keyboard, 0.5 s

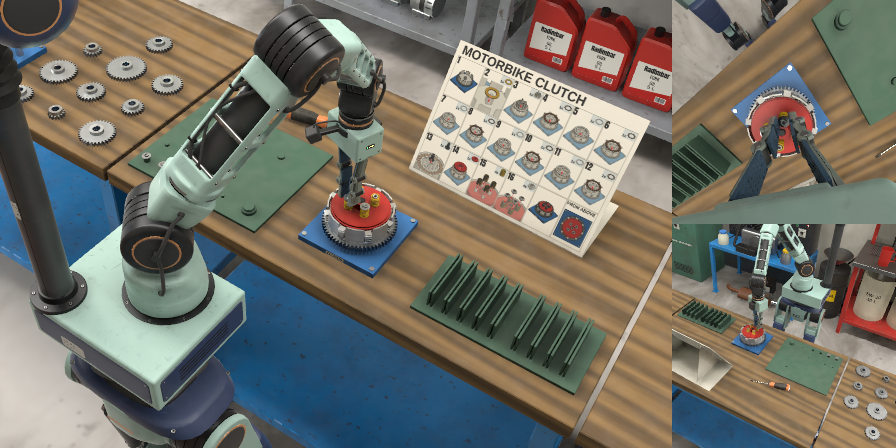R 77 1113 1154, -1 100 0, -57 -1 82, 18. Base. Camera 2113, 3 72 69, 100 -5 0

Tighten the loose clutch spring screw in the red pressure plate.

> k1 e61 x18
